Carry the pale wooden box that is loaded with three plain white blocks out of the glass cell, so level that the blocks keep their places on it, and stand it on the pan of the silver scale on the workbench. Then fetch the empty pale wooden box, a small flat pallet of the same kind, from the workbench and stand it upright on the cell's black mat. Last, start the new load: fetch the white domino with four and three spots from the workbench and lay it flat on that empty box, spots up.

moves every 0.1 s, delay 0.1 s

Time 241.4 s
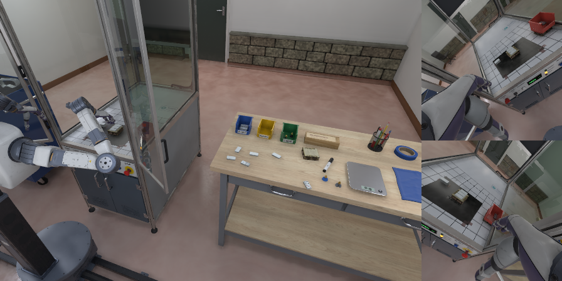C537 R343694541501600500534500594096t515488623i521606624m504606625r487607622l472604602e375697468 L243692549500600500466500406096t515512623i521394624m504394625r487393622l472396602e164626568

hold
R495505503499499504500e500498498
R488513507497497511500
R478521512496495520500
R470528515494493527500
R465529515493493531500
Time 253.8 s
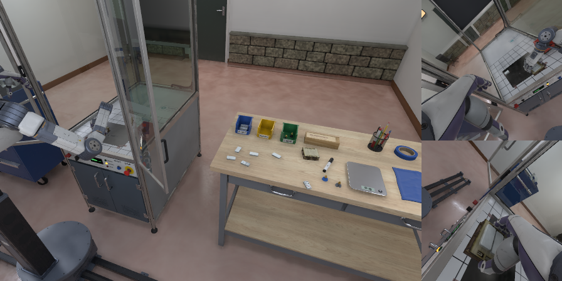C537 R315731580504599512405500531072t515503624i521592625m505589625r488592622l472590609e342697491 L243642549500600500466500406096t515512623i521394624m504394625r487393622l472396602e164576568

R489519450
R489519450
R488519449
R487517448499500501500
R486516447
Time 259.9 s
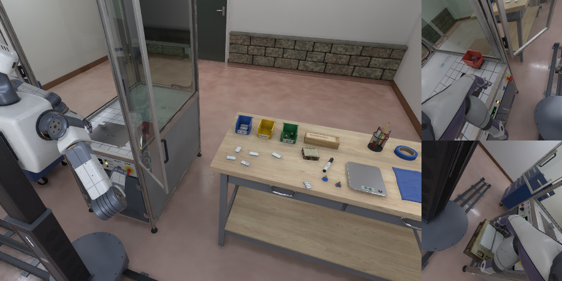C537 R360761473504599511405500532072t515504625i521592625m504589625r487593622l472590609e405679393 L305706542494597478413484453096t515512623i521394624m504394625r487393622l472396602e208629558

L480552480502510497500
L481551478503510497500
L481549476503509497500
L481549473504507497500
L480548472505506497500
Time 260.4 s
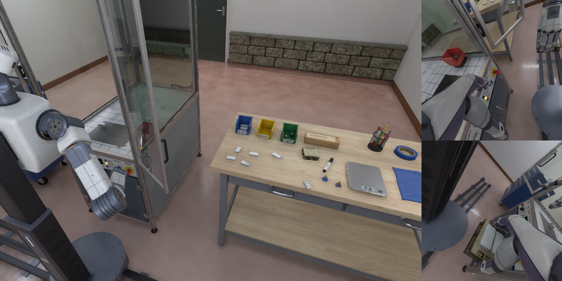C537 R360761473504599511405500532072t515504625i521592625m504589625r487593622l472590609e405679393 L295732532495598482405490470096t515512623i521394624m504394625r487393622l472396602e203645553

L480547470506505497500
L481547468506504498500e489537475
L482548466506503498500e492537474
L485547465506503498500
L486546464507502498500
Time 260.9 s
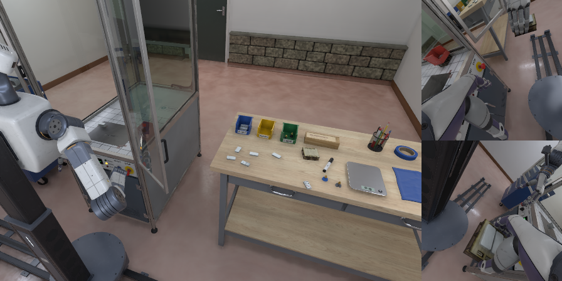C537 R360761473504599511405500532072t515504625i521592625m504589625r487593622l472590609e405679393 L285757517498600491403496477096t515512623i521394624m504394625r487393622l472396602e197664542

L488542464506501499500
L489538465505501499500
L493530472e503524480
L496523480502501500500e505517488
L499513490501501500500
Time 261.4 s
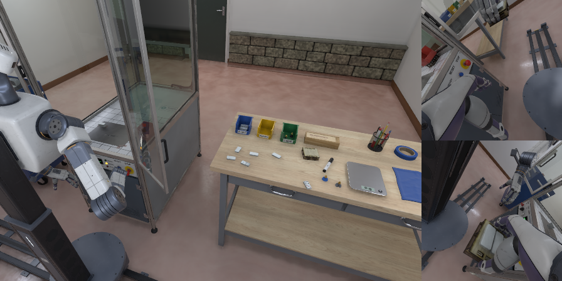C537 R360761473504599511405500532072t515504625i521592625m504589625r487593622l472590609e405679393 L279777500500600499402500479096t515512623i521394624m504394625r487393622l472396602e196680527

hold
hold
hold
B500499500
B500496500
Rt500517500l499499501 B501490500
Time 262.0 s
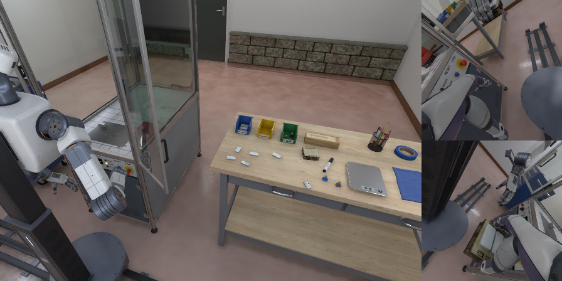C537 R360761473504599511405500532072t515504625i521592625m504589625r487593622l472590609e405679393 L279780498500600500402500480096t515512623i521394624m504394625r487393622l472396602e197683526

B501484500
B500479500
B500474500
B500468500
B500463500
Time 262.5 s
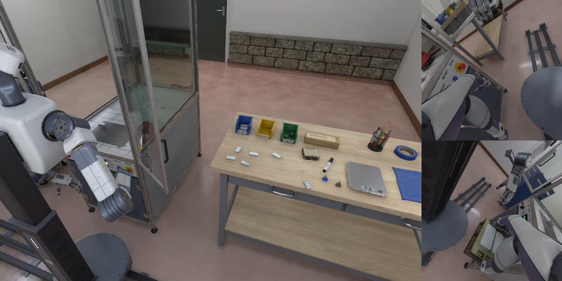C537 R368761470504599511405500532072t515504625i521592625m504589625r487593622l471589609e413679391 L287780495500600500402500480096t515512623i521394624m504394625r487393622l472396602e205683523

B500459500
B501455500
Rl501499500 B501450499
B500445499
B500442500
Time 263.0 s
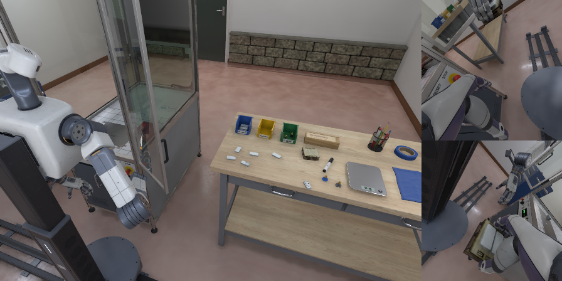C537 R388761463504599511405500532072t515504625i521592625m504589625r487593622l472589609e433679383 L307780488500600500402500480096t515512623i521394624m504394625r487393622l472396602e225683516

B501438500
B501435500
L500500500 B500432500
B500429500
B501427500
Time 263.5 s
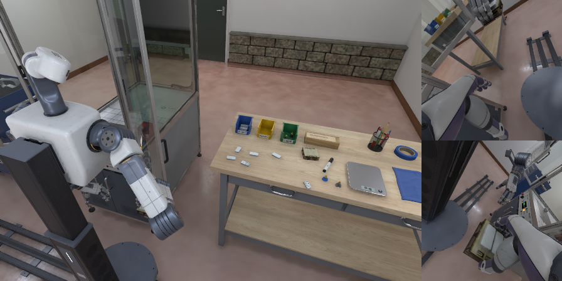C537 R419761452504599511405500532072t515504625i521592625m504589625r487593622l472589609e464679373 L338780478500600500402500480096t515512623i521394624m504394625r487393622l472396602e256683505

B501424499
B501423499
B501422500
B501421500
B500421500
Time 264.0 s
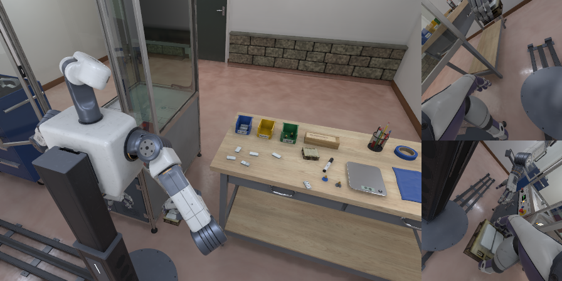C537 R455761439504599511405500532072t515504625i521592625m504589625r487593622l472589609e500679360 L375780465500600500402500480096t515512623i521394624m504394625r487393622l472396602e292683493

B501421499
B501420500
B501422500
B501423500
B501424499
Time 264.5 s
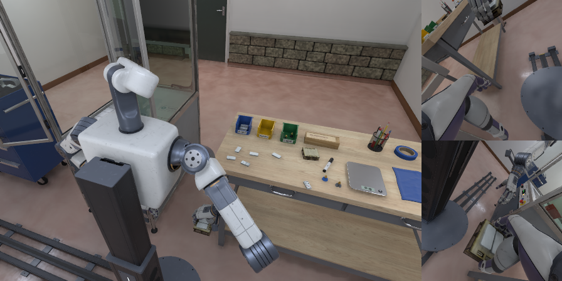C537 R494761426503599511405500532072t515504625i521592625m504589625r487593622l472589609e538679346 L413780451500600500402500480096t515512623i521394624m504394625r487393622l472396602e331683480

B500425499
B501428500
B501431500
B501433500
B501436500
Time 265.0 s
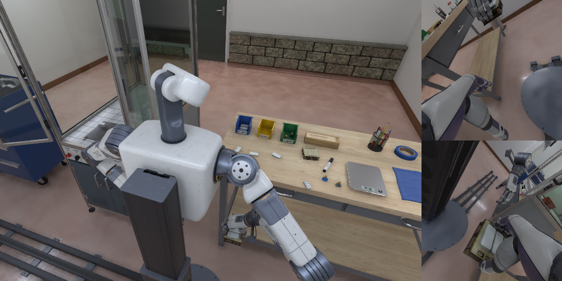C537 R530761413503599511405500532072t515504625i521592625m504589625r487593622l472589609e574679334 L449780439500600500402500480096t515512623i521394624m504394625r487393622l472396602e366683467

B501440500
B500443500
B500448500
B501452500
B501456499
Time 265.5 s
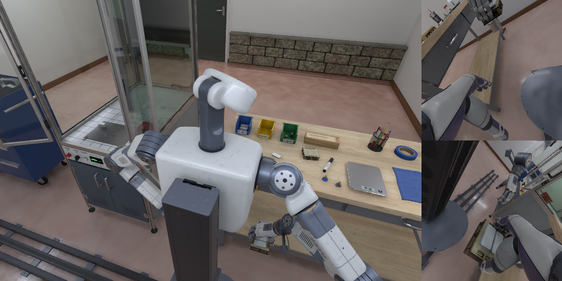C537 R558761403503599511405500532072t515504625i521592625m504589625r487593622l472589609e602679323 L477780429500600500402500480096t515512623i521394624m504394625r487393622l472396602e395683457

B500461499
B500466500
B501471500
B501476500
B500481500
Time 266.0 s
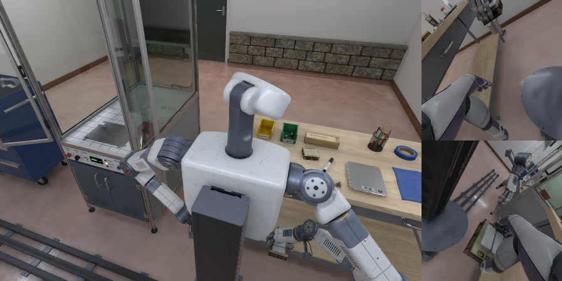C537 R577761397503599511405500532072t515504625i521592625m504589625r487593622l472589609e621679317 L496780422500600500402500481096t515512623i521394624m504394625r487393622l472396602e413683451

B500487500
B500493500
hold
hold
hold
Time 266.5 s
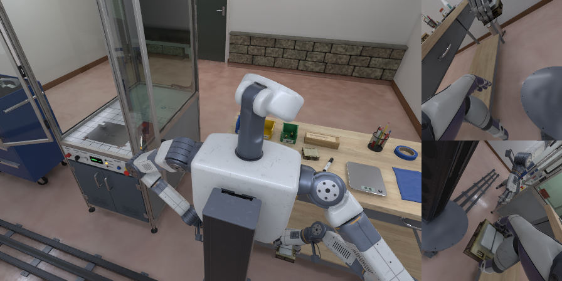C537 R582761395503599511405500532072t515504625i521592625m504589625r487593622l472589609e626679315 L501780420500600500402500481096t515512623i521394624m504394625r487393622l472396602e419683449

hold
hold
R505489506500504500500
R510477514500508500500
R517466522500512500500
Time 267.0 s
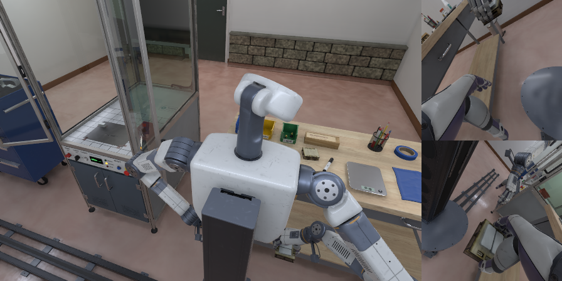C537 R583760395504599511406500534072t515504625i521592625m504589625r487593622l472589609e626679315 L501780420500600500402500481096t515512623i521394624m504394625r487393622l472396602e419683449

R522461528500514500500e506495501
R527459531500516500500
R530459533500518500500
R534462533500519500500
R537464534500519500500
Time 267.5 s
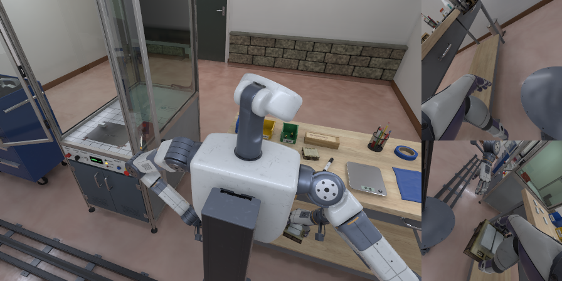C537 R594741409506599509417500556072t515504625i521592625m504589625r487593622l472589609e630676316 L501780420500600500402500481096t515512623i521394624m504394625r487393622l472396602e419683449

R540468532500519500500e507506513
R543471531500518500500
R546475530500519500500
R548477530501519499500
R548480530501518499500
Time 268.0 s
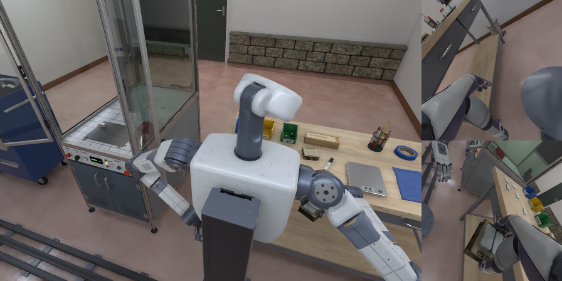C537 R615726425508599507440500580072t515504625i521592625m504589625r487593622l472589609e635678323 L501780420500600500402500481096t515512623i521394624m504394625r487393622l472396602e419683449

R548482531500517500500
R549484530500517500500
R550487529500518500500
R551490529501517499500
R552492529501516499500e510504529
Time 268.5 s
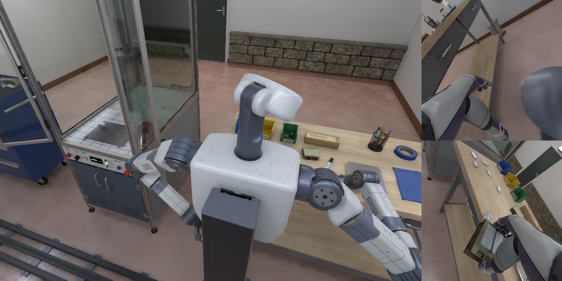C537 R640717439510599504467499594072t515504625i521592625m504589625r487593622l472589609e642678335 L501780421500600500402500481096t515512623i521394624m504394625r487393622l472396602e419683449

R552494530500516499500
R551495532500516500500
R551496532500515499500
R551498532501515499500
R551500532501514499500
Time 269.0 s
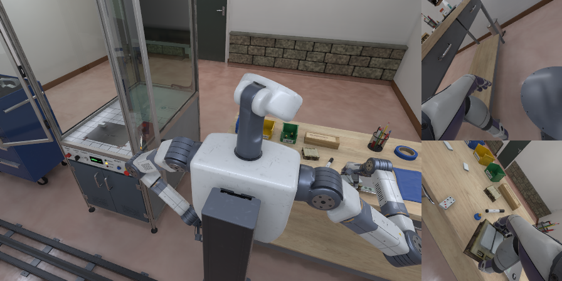C537 R666714454511599501494500600072t515504625i521592625m504589625r487593622l472589609e648680351 L501780421500600500402500481096t515512623i521394624m504394625r487393622l472396602e419683449

R550502533501514499500
R550504535500514499500
R548507536500514499500
R546509535501513499500
R544510532501512499500
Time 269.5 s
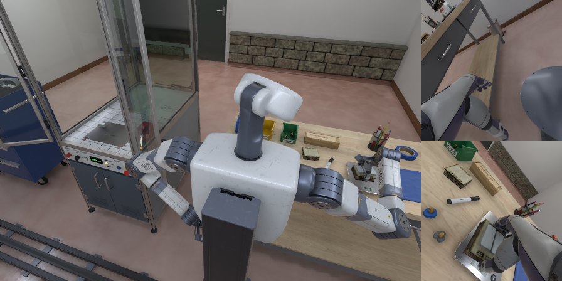C537 R691715471510599498519500598072t515504625i521592625m504589625r487593622l472589609e649680375 L501780420500600500402500481096t515512623i521394624m504394625r487393622l472396602e419683449

R535509525500510499500
R525508518500507499500
R513505510500504498500
hold
hold
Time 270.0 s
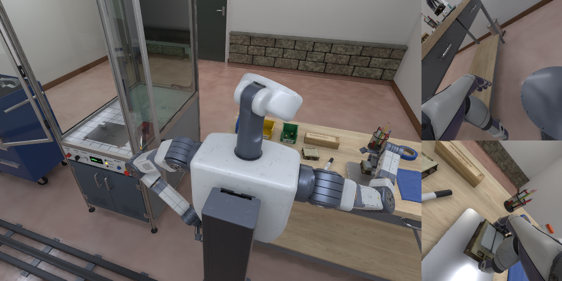C537 R707719482510599497534499594072t515504625i521592625m504589625r487593622l472589609e648675394 L501780421500600500402500481096t515512623i521394624m504394625r487393622l472396602e419683449

hold
hold
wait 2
R499500500
hold
hold
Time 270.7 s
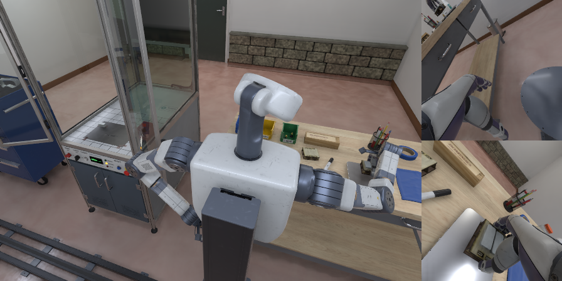C537 R707720482511599497534499594072t515504625i521592625m504589625r487593622l472589609e648676394 L501780420500600500402500481096t515512623i521394624m504394625r487393622l472396602e419683449

hold
R496508503
R494517506
R494522505
R498519502
R499515500
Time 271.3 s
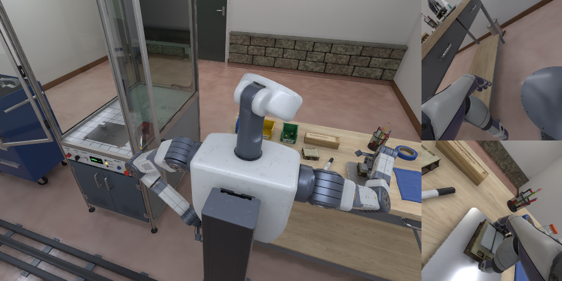C537 R705726484511599497534499594072t515504625i521592625m504589625r487593622l472589609e646677395 L501780421500600500402500481096t515512623i521394624m504394625r487393622l472396602e419683449

R499511500
hold
R500503500
hold
Rt501517500i499488501r501496501l500501500
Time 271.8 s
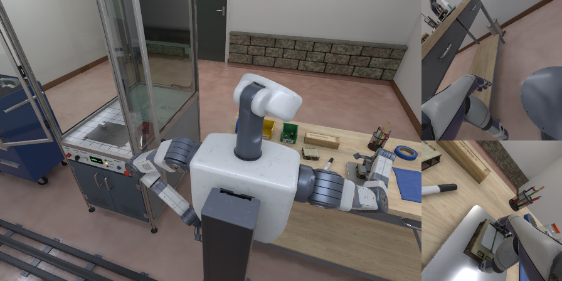C537 R705729484511599498534498594072t515504625i521592625m504589625r487593622l472589609e645679396 L501780420500600500402500481096t515512623i521394624m504394625r487393622l472396602e419683449

hold
Rt500508500i500494501m500499500r500498500
R500502500t499500500i501500500m500499500r499500499l500501500
R500501500t500498500i500502500m500502500r500502500
Rt500497500i500504500m500505500r500505500l500503499
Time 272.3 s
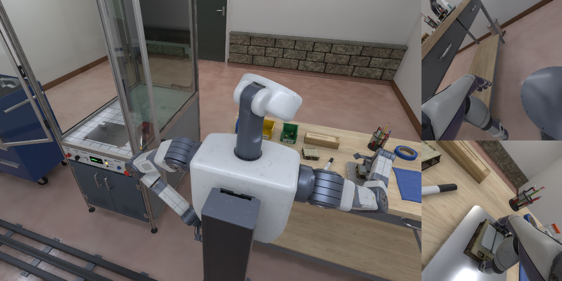C537 R705729484512599498534498594074t515502624i521593625m504589625r487593621l472590609e645679396 L501780420500600500402500481096t515512623i521394624m504394625r487393622l472396602e419683449

R501495499t500491500i500509500m500514500r500510500l500510496
R500487499t500486498i500509499m500516500r500509500l499516492
R498475501i500507498r500507500l500512494
R493467505500499500500t500495499m500504500r500504500l500506497
R484468514499498500500i500504499l500501499
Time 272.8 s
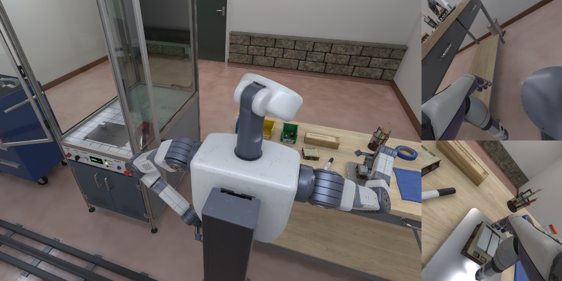C537 R704723484511599497534499594096t515488623i521602625m504606625r487605622l472604602e646678395 L501780420500600500402500481096t515512623i521394624m504394625r487393622l472396602e419683449

R472478526498496501500
R462491536498495501500
R457499539499495500500
R456504537500495500500
R457506535500495500500
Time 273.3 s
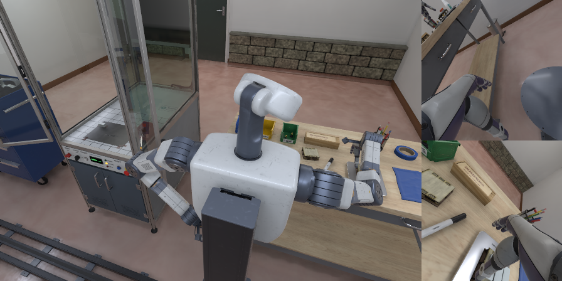C537 R688716499511599496527501596096t515487623i521606624m504606626r487607622l472604602e643676403 L501780421500600500402500481096t515512623i521394624m504394625r487393622l472396602e419683449

R457507534500495500500
R456507534501496500500
R454508533501496500500
R454507532500496500500
R455507531500496500500
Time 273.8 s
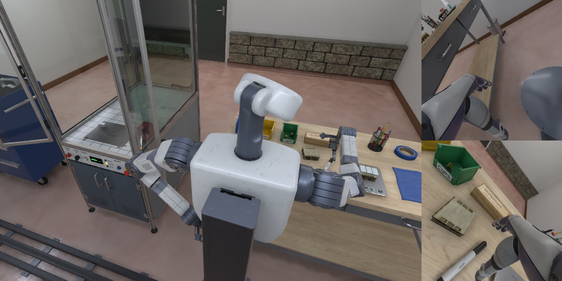C537 R666719516511599497520500598096t515487623i521606624m504606626r487607622l472604602e634678414 L501780421500600500402500481096t515512623i521394624m504394625r487393622l472396602e419683449

R457506530500497500500
R464508524500497500500
R472509518
R483509509
R493504504500499499500
